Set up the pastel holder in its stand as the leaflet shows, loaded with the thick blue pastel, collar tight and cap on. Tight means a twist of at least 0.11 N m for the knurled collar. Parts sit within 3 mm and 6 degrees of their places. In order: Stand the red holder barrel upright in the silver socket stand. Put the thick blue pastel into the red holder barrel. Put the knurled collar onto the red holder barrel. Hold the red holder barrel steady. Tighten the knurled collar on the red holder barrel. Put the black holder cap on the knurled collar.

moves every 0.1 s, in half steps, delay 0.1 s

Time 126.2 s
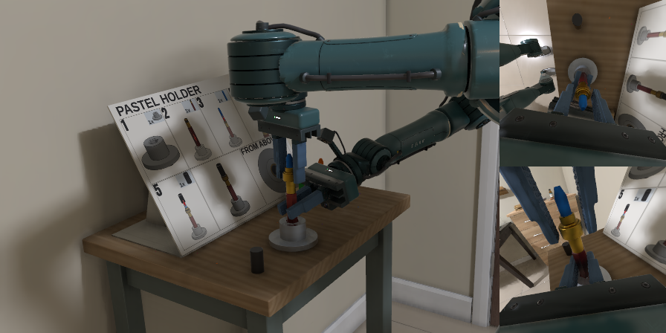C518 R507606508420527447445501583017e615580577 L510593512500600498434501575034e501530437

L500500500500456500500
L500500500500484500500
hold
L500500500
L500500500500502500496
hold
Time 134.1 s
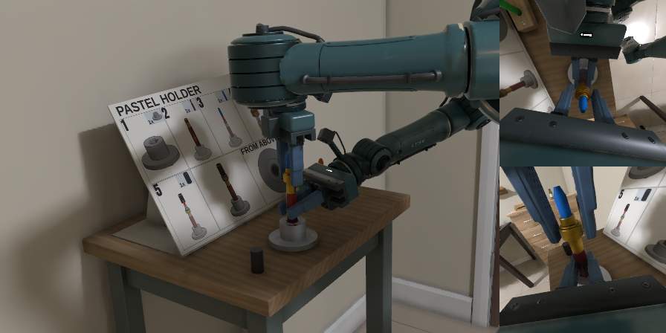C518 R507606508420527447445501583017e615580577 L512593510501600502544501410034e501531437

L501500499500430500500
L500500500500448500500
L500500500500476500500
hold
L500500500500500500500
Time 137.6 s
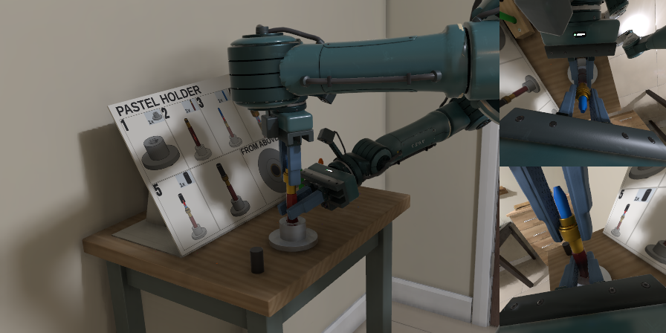C518 R507606508420527447445500583017e615580577 L512594509501600501524501403024e501532437

L501498499500528500500
L500498500500530500500
L500500500501530499500
L500500500501526499500
L500498500500522500500
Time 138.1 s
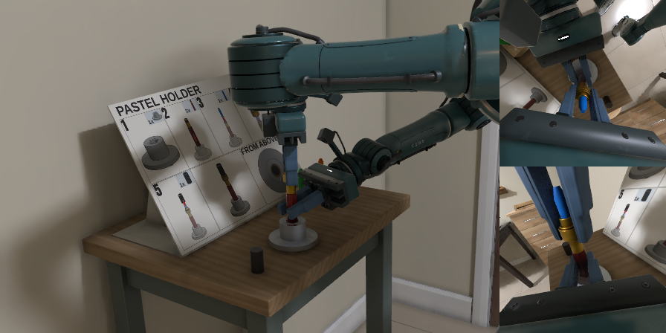C518 R507606508420527447445500583017e615580577 L512594509502600501496502400024e501532436

hold
L500498500500504500500
hold
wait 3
L501498499
hold
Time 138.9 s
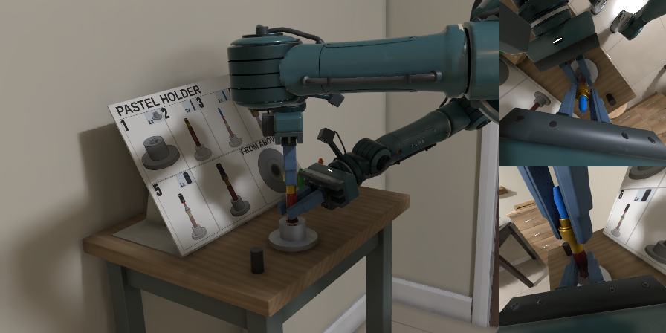C518 R507606508420527447445500583017e615580577 L512593509502600501490501400024e501532437

hold
hold
L500498500500518500500
L501498499500536500500
L501498499500548500500
L500498500500554500500
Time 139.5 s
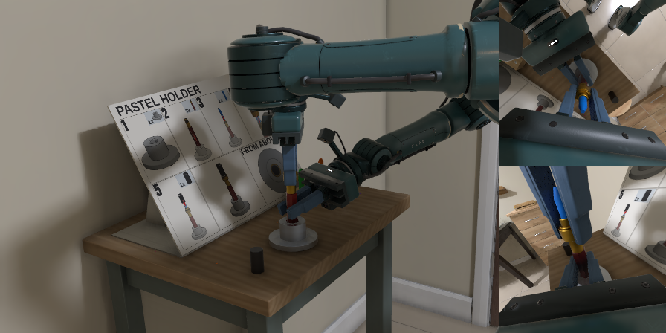C518 R507606508420527447445500583017e615580577 L511593509501600501478501403024e501531436

L500498500499560499500
L500498500499564499500
L501498499500566500500
L501498499500568500500
L500498500500568500500
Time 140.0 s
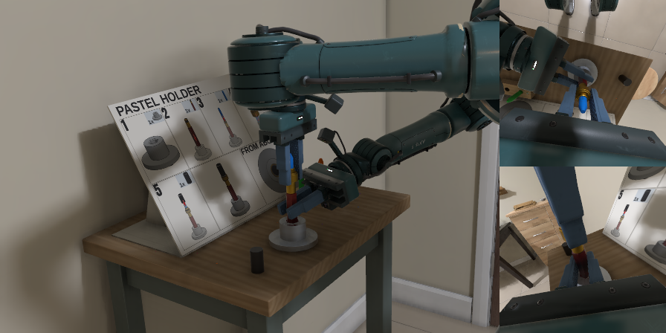C518 R507606508419527447445501584017e615581577 L511593510502600500430501428025e501531437

L499498501500566500500
L500498500500562500496
L500500500500560500500
L503500500500552500505
L501500501500542500500
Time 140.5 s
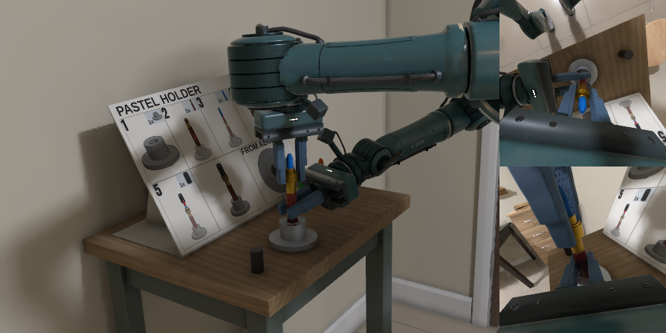C518 R507606508420527447445501584017e615580577 L510593510501600499402501479025e501531436

L501500501501526499500
hold
hold
L501500499
hold
hold
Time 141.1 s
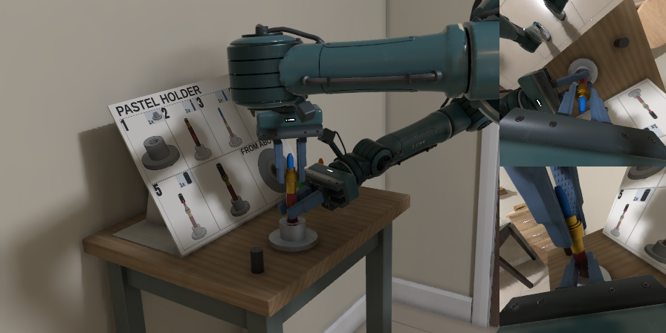C518 R507606508419527447445501584017e615581577 L510593510501600499400501499025e501531436

L500500500499502499515
L500500500499502499513
L500500500
hold
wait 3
L500500500500478500503
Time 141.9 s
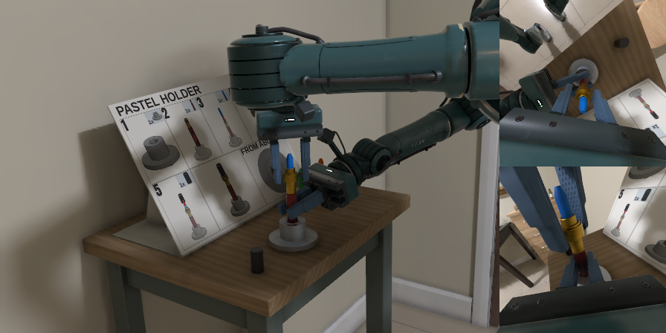C518 R507606508420527447445501583017e615580577 L510593510502600498400502500038e501531436

L499500501500456500497
L499500501500444500500
L500500500500438500495
L500500500500432500500
L499500499500432500500e500494500
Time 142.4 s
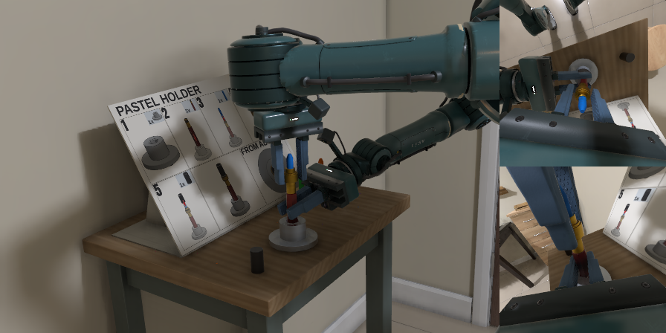C518 R507606508420527447445501583017e615580577 L510593510502600499407502462033e501532436

L499500499500440500500
L500500500500450500500
L500502500500470500500
hold
hold
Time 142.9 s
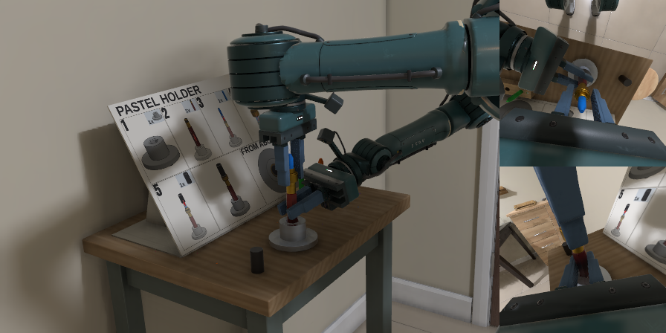C518 R507606508420527447445501583017e615579577 L511593510502600500437502423033e501531436

L500498500500500500496
hold
L500500500500500500496
hold
L500500500500502500496
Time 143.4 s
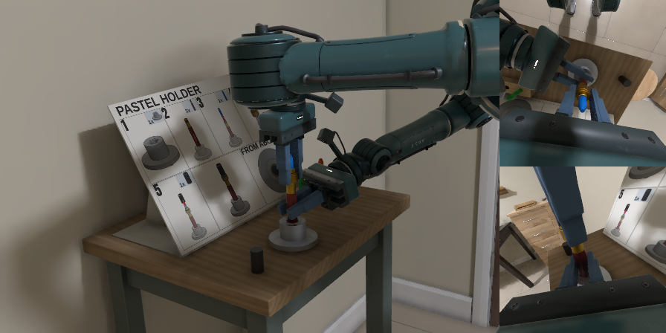C518 R507606508420527447445501583017e615579577 L511593510502600500437502423025e501531436

hold
L500500500500500500496
hold
hold
L500500500500508500505
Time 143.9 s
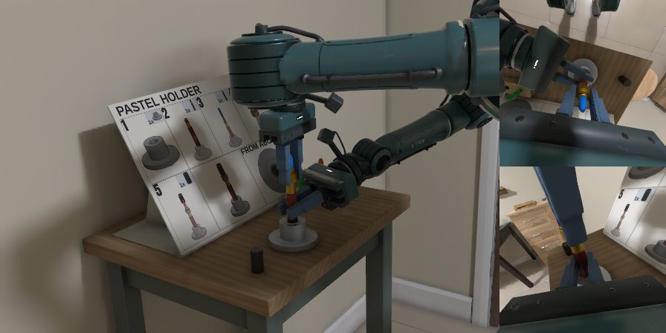C518 R507606508420527447445501583017e615580577 L511593510502600500437502423025e501531436

L500500500500516500500
L500500500500522500500
L500502500500524500500
L500502500500524500505
L500502500500524500500
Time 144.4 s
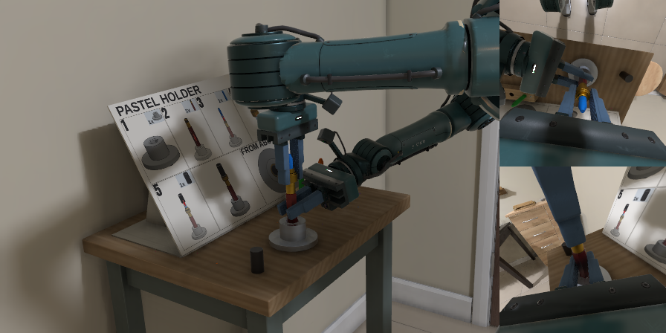C518 R507606508419527447446501584017e615580576 L511593510502600500427502431025e501531436

L500502500500524500505
L501500501500524500500
L501500501500522500505
L501500501500520500500
L500500500500512500500
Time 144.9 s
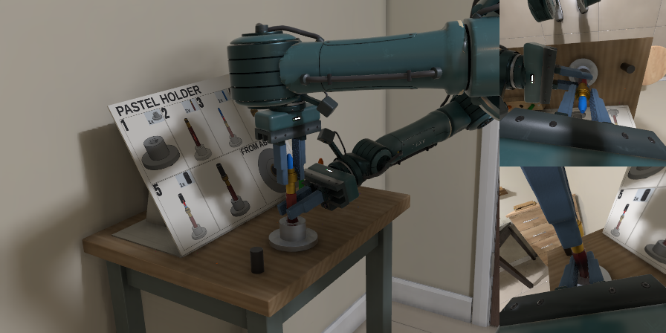C518 R507606508419527447445501584017e615580576 L510593510502600499415501448026e501531437

hold
hold
L500500500500500500514
L500500500500500500513
hold
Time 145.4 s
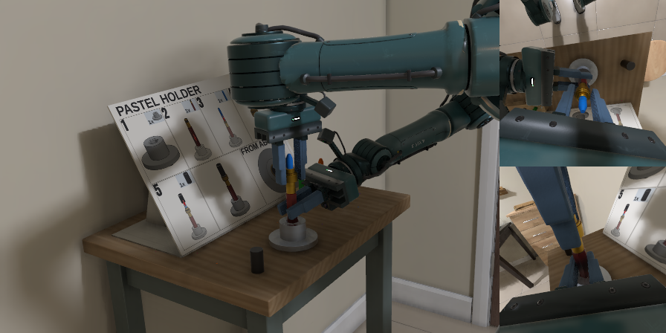C518 R507606508420527447445501584017e615580577 L510593510502600499412501452035e501531437

hold
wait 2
L500494500
L501488501
L500480500500498500500
L500476500500496500500
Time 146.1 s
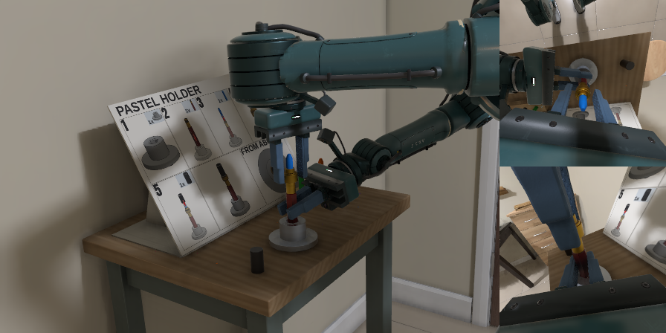C518 R507606508420527447445501583017e615579577 L510592510502600499412501452039e501530437

L499470499500496500500
L499466499500496500500
L500464497500494500500
L499464496500492500500
L495464491500492500500
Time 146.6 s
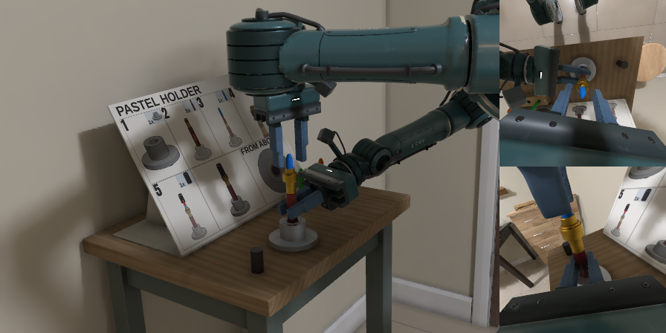C518 R507606508420527447445501583017e615579577 L510584510502600499414502448039e501527436

L492466489500492500503
L490470484500492500500
L489474480500492500496
L485480476500490500500
L481486471500490500500
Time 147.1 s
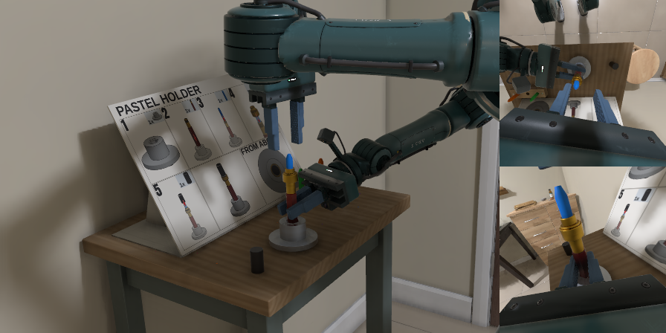C518 R507606508420527447445501583017e615579577 L508575506502600500418501442042e501522432

L479496467499490499500
L478504466499490499500
L477514464500490500500
L475524463500492500500
L474536461499492501500
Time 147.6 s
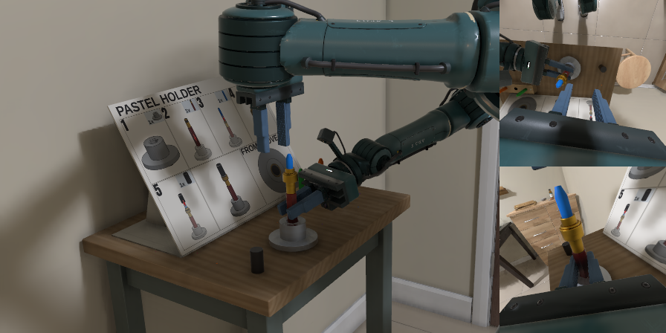C518 R507606508420527447445501583017e615579577 L503575497502600500424502435037e499523423

L475544463499490501503
L478550466500490500500
L479556467500492500500
L482564470500494500496
L486566474500494500500
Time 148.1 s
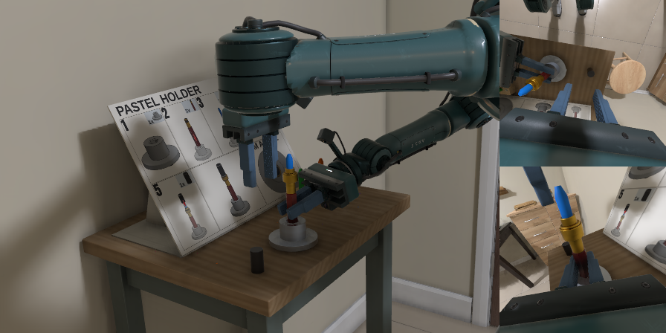C518 R507606508420527447445501583017e615579577 L497587488502600500430501429040e499528414

L490566481500494500500
L493562490500494500500e503520494
Re501502499 L496556496500494500500
L497548497
L499540499500498500500
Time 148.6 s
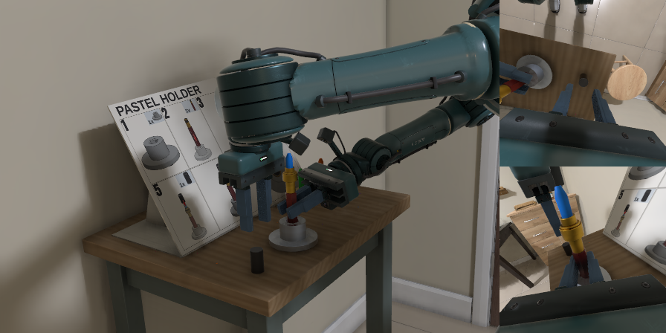C518 R507606508420527447445501583017e615579576 L494604483502600500434501425036e500536411

L500524500
L501514499
hold
hold
hold
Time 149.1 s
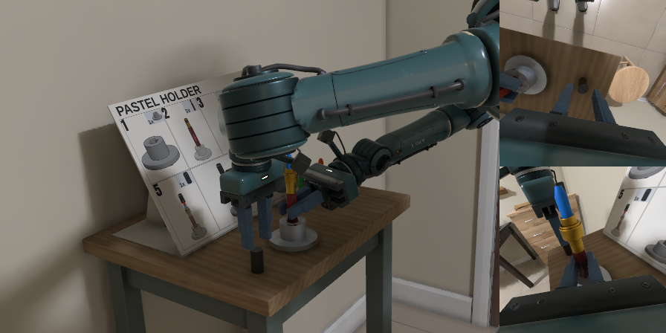C518 R507606508420527447445501583017e615580577 L494610483502600500435501424036e500539411

L499502501
L499506501500498500503
L499514501
L499518501500500500496
L500520500500500500496
L500522500500500500496
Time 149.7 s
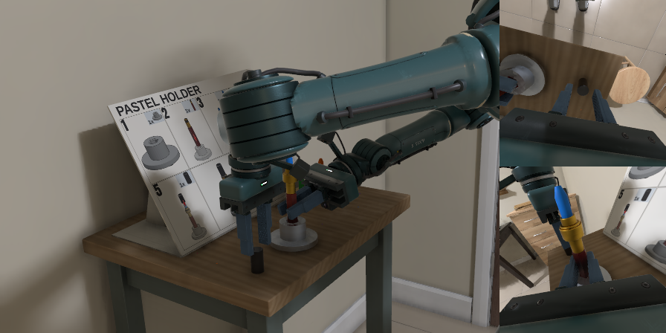C518 R507606508420527447445501583017e615580577 L494614483502600500435501424035e500541412

L499522499500500500496
L500518500
L500514500
L500510500
hold
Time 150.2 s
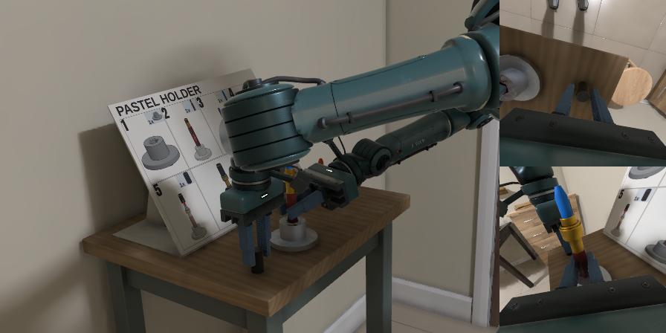C518 R507606508420527447445501583017e615580577 L494618483502600500435501424031e501543412

hold
hold
L500500500500500500493
hold
L500500500500500500493
hold
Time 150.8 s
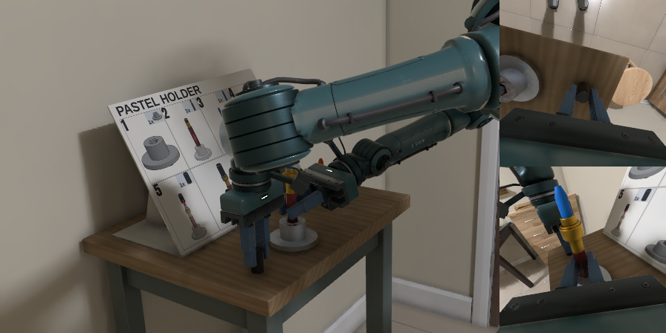C518 R507606508420527447445501583017e615580577 L494618483502600500435501424022e501543412

L500500500500500500493
Le499492501
hold
hold
hold
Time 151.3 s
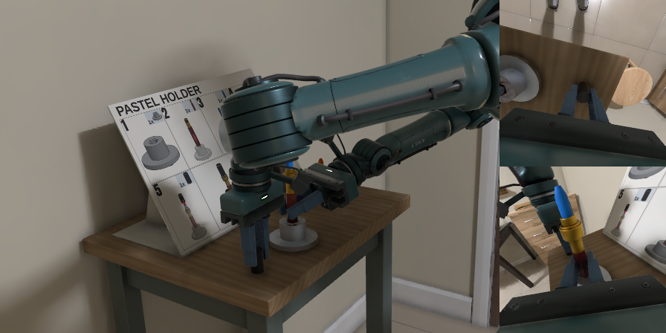C518 R507606508420527447445501583017e615580577 L494618483502600500435501424021e500542412

hold
L501492501
L501484501
L500472500
L499460499
L500448500
